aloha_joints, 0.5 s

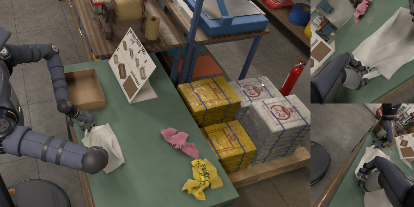R joints 87 34 -142 99 -26 10 87, 404 -120 855, 0 1 -100, -1 100 1, 6, tips 15 35 125, 24 56 126, 7 57 126, -10 40 66, -22 39 59. L joints 62 35 -113 112 9 -68 102, 426 99 856, 1 0 -100, -100 9 -1, 8, tips 15 -29 125, 25 -53 126, 6 -53 125, -10 -40 66, -22 -39 59. Torso joints 828. Base. Camera 226 -1037 2270, 33 62 -72, 93 -36 11
[1.075, 0.618, -1.980, 1.960, 0.158, -1.195, 1.787, 0.09, 0.015, -0.029, 0.125, 0.025, -0.053, 0.126, 0.006, -0.053, 0.125, -0.010, -0.040, 0.066, -0.022, -0.039, 0.059, 1.512, 0.596, -2.470, 1.720, -0.462, 0.181, 1.523, 0.07, 0.015, 0.035, 0.125, 0.024, 0.056, 0.126, 0.007, 0.057, 0.126, -0.010, 0.040, 0.066, -0.022, 0.039, 0.059, 0.828, 0.000, 0.000, 0.000]

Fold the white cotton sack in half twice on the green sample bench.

[1.070, 0.616, -1.983, 1.947, 0.156, -1.190, 1.787, 0.00, 0.016, -0.042, 0.123, 0.023, -0.045, 0.124, 0.006, -0.047, 0.124, -0.010, -0.040, 0.065, -0.021, -0.039, 0.060, 1.505, 0.591, -2.473, 1.707, -0.462, 0.185, 1.524, 0.00, 0.015, 0.046, 0.124, 0.023, 0.055, 0.125, 0.007, 0.058, 0.125, -0.010, 0.040, 0.066, -0.021, 0.039, 0.059, 0.827, 0.000, 0.000, 0.000]
